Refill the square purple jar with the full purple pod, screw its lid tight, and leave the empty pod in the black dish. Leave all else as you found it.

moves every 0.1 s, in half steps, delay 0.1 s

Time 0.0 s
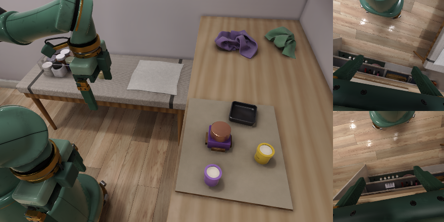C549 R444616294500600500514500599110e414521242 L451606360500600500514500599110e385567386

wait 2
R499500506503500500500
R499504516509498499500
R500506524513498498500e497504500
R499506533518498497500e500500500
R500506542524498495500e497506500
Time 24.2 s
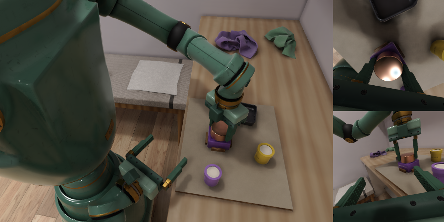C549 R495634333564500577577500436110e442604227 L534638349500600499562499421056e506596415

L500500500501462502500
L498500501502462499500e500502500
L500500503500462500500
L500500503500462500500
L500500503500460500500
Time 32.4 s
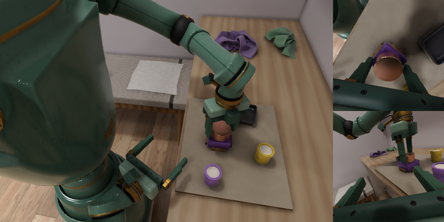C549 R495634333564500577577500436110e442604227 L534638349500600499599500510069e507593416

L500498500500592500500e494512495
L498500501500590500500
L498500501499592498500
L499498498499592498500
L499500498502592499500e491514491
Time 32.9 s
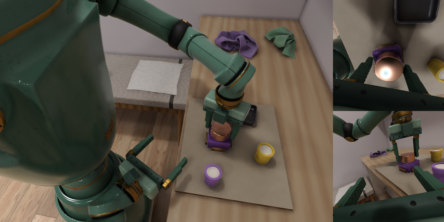C549 R495633333564500577577500436110e442604227 L534638349500600499572500430069e506596415

L500500500502592499500
L500500500500592500500
L498500501500592500500
L498500501499588498500e489512495
L500498500499572498500
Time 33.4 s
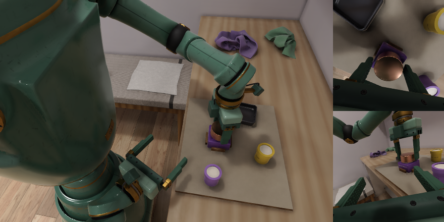C549 R495633333564500577577500436110e442604227 L534638349500600500493500400069e504599413

L500498500500552500500
L500500500500528500500
hold
hold
L497500500500500500460
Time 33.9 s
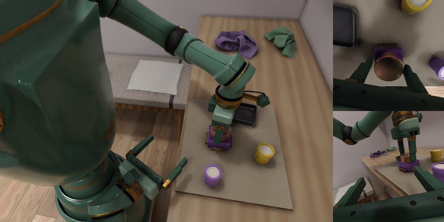C549 R495634333564500577577500436110e442604227 L535638349500600500461500408069e503599413

L497500500500500500460
L500500500500500500460
hold
hold
hold
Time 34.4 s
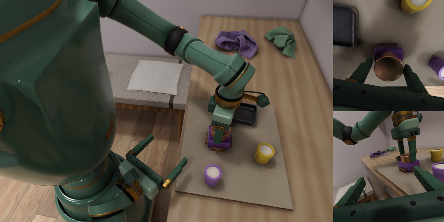C549 R495633333564500577577500436110e442604227 L534638349500600500461500408057e503599412

L498498501500500500490
L498498501500500500490
L498498501500500500490
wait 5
L498498501500482500500
L500498500500466500500
L500498500500462500500e503500500
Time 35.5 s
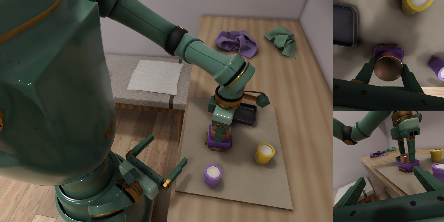C549 R495634333564500577577500436110e442604227 L534638349500600500469500405056e504599413

L498498501500462500500
L498498501500462500500
L498498501500462500500
L498498501500462500500
L498496501500462500500
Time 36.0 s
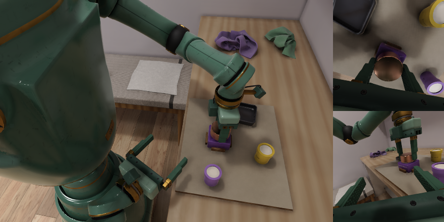C549 R495633333564500577577500436110e442604227 L534638349500600500505500400056e505598414

L498496501500462500500
L500498500500462500500e500498500
L500498500500462500500
L498496501500462500500
L498496501500462500500
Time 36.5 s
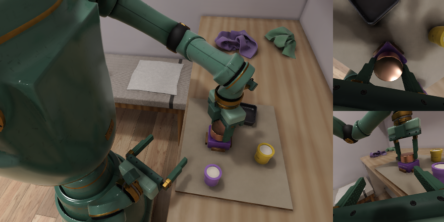C549 R495634333564500577577500436110e442604227 L534638349500600499541499409056e505597414

L500496500501462502500
L500496500501462502500
L500496500500462500500e501498502
L498498501500462500500
L498498501500462500500
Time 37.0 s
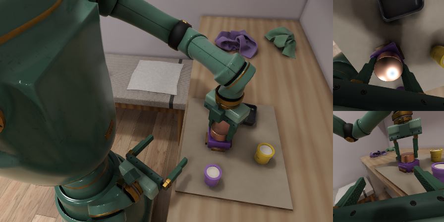C549 R495634333564500577577500436110e442604227 L534638349500600499571500429056e506596415

L500498500500462500500
L498498501500462500500
L500498503500462500500
L498498501500462500500
L500498500500462500500
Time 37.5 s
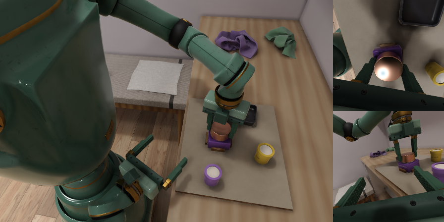C549 R495634333564500577577500436110e442604227 L534638349500600499591500459056e507594415

L500498500501462502500e502498499
L501498502500462500500
L500498503500462500500
L500498503500462500500
L498498501500462500500
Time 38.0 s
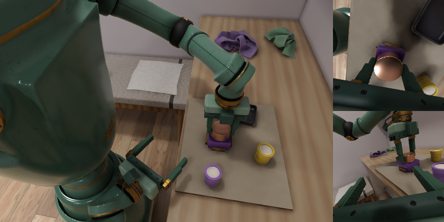C549 R495633333564500577577500436110e441604227 L534638349500600499600500495056e507593416

L500498500500462500500
L500498500500462500500
L500498500500462500500
L501498502500462500500e502498499
L501496502500462500500
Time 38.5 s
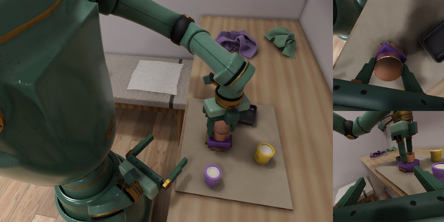C549 R495634333564500577577500436110e442604227 L534638349500600499595500531056e508592416

L498496501500462500500
L498496501502462499500
L500496500502462499500
L500496500500462500500
L498496501500462500500
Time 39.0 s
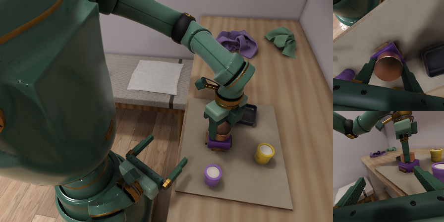C549 R495634333564500577577500436110e442604227 L534638349500600499578500563056e509590417

L498496501500462500500e500500500
L498496501500462500500
L498496501500462500500
L500498500500464500500
L500498500500464500500
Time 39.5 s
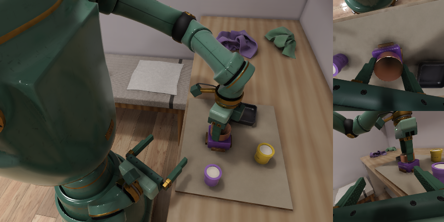C549 R495634333564500577577500436110e442604227 L534638349500600499550501587056e509590417

L498496501500462500500
L498496501500462500500
L498496501501462502500
L498498501501460502500
L500498500500462500500
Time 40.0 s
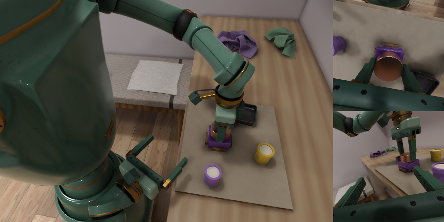C549 R495634333564500577577500436110e442604227 L534638349500600499516501599056e510588417

L498498501500462500500e500500500
L498496501500462500500
L498496501500462500500
L498496501500462500500
L498496501500462500500
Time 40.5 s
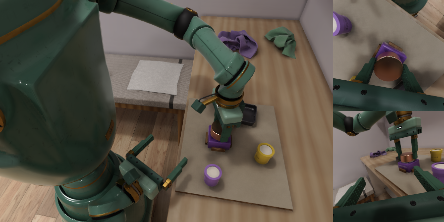C549 R495634333564500577577500436110e442604227 L534638349500600499479501598056e511587418

L498496501502462499500
L498496501503462500500
L500496500501466502500
L498496501500478500500
hold
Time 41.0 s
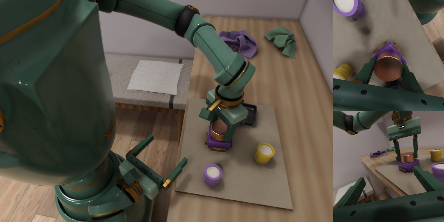C549 R495634333564500577577500436110e442604227 L534638349500600500448500585056e512585418

L498498501
hold
hold
L500496500
L500494500
L500492500
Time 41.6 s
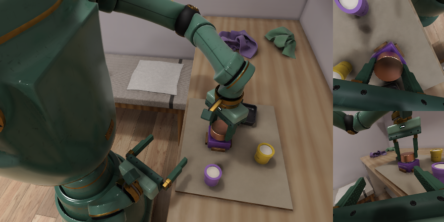C549 R495634333564500577577500436110e442604227 L534637349500600500447500585056e512585418

L498490501
hold
L500496500
hold
hold
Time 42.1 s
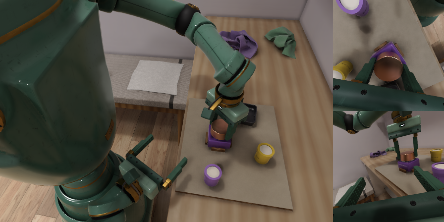C549 R495634333564500577577500436110e442604227 L534636349500600500447500585056e512585418

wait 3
L498500501
L498502501
L498502501
L498502501500500500514
L498500501500500500513
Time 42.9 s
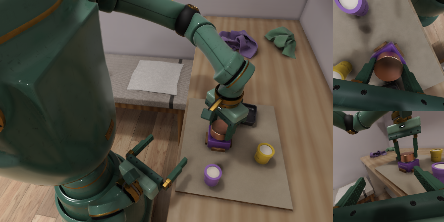C549 R495634333564500577577500436110e442604227 L534637349500600500447501585071e512585418

hold
L500500500
L500500500500504500500
L500500500500524500500e496510498
L498498501500548500500
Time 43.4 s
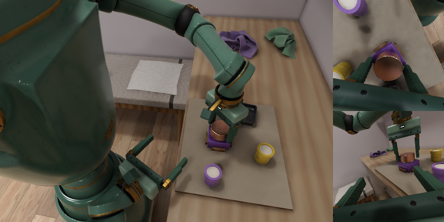C549 R495634333564500577577500436110e442604227 L534637349500600499454501589069e511586418

L497498500500576500500
L499500498500596500500
L500500500502602499500e493514493
L500500500502604499500
L500500500500604500500
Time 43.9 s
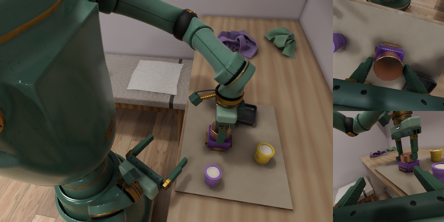C549 R495634333564500577577500436110e442604227 L534637349500600500537500593069e510589417

L501500502500604500500
L500500500500606500500e492516496
L499498498500604500500
L499498498499604498500
L500498500499604498500e492512496
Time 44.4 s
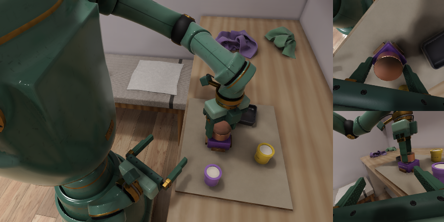C549 R495633333564500577577500436110e442604227 L534637349500600499598500520069e508592416

L498500501502604499500
L497500500502604499500
L500498500500604500500e491514494
L500498500500604500500
L500500500499606498500
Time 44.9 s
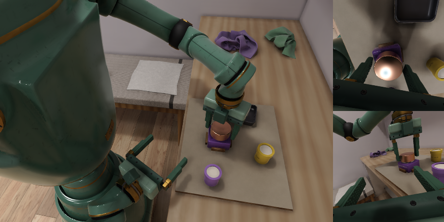C549 R495634333564500577577500436110e442604227 L534637349499600500570500429069e506595414

L500500500499604498500e489514495
L500500500500604500500
L498500501502604499500
L498500501499606498500e488516494
L498500501499604498500
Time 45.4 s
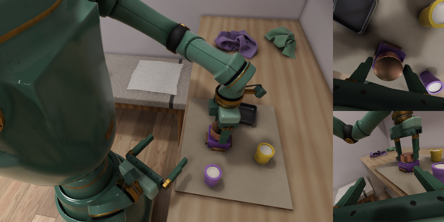C549 R495634333564500577577500436110e442604227 L534637349500600500478499402069e504599413

L500498500500604500500
L500498500502604499500e490514490
L500500500499604498500
L500500500500602500500
L500498500500586500500
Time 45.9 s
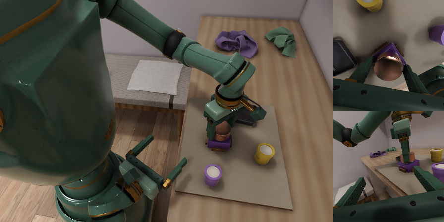C549 R495633333564500577577500436110e442604227 L534637349500600500407500464069e501602411

L500498500500562500500e491510491
L500500500500534500500
hold
hold
L498500501499500498460
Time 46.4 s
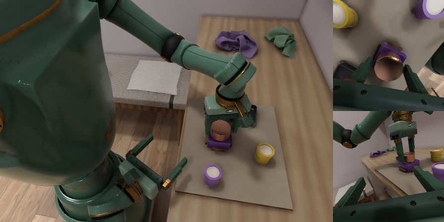C549 R495634333564500577577500436110e442604227 L535637349500600500400500493069e500603409

L498498501499500498460
L500498500500498500460
L502498499502498499490
L500498500502500499490
L500498500500500500490
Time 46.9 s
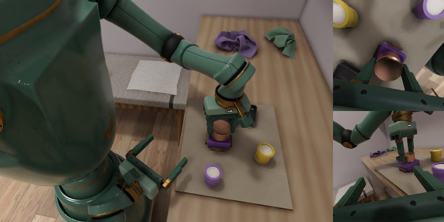C549 R495633333564500577577500436110e442604227 L534638349500600500400500493056e500603409

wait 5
L500496500
hold
hold
hold
L498498501500484500500
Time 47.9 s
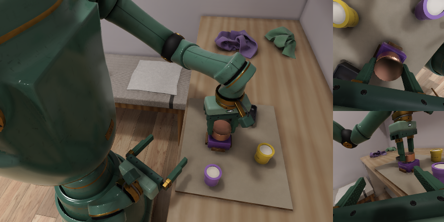C549 R495634333564500577577500436110e442604227 L535637349500600500400500492056e500603409

L497496500500468500500
L498496501500462500500
L498496501500462500500
L498496501500462500500
L498498501500462500500
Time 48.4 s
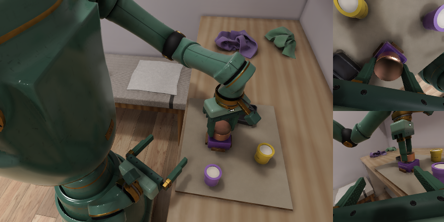C549 R495634333564500577577500436110e442604227 L534637349500600499407500463056e501602411

L500498500500462500500
L500496500501462502500e504496499
L500496500501460502500
L498496501500462500500
L498496501500462500500
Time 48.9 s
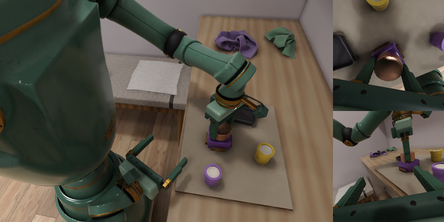C549 R495634333564500577577500436110e442604227 L534637349499600500427499432056e503601412

L500496500500462500500
L498496501502462499500
L498496501500462500500
L498498501500462500500
L498498501500462500500e502498499
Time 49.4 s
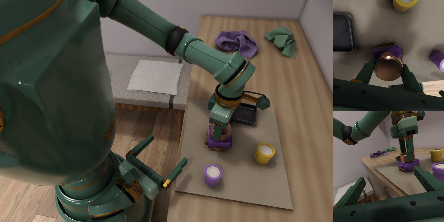C549 R495634333564500577577500436110e441604227 L534637349500600499456499410056e504599413

L500498500501462502500
L500498500501464502500
L498496501500478500500
L498496501
hold
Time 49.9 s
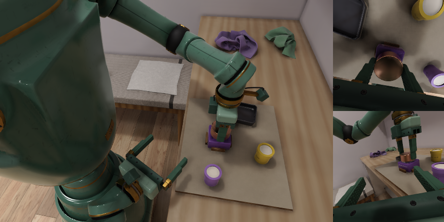C549 R495634333564500577577500436110e442604227 L534637349500600499483499402056e504598413

hold
L498496501500484500500
L498496501500468500500
L498498501501462502500
L498498501501462502500
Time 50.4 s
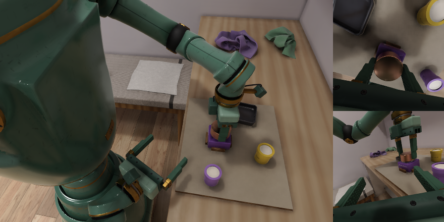C549 R495633333564500577577500436110e442604227 L534637349500600499502499400056e505597414

L498496501500462500500e503496500
L500496500500462500500
L500498500501462502500
L500498500502462499500
L498498501500462500500
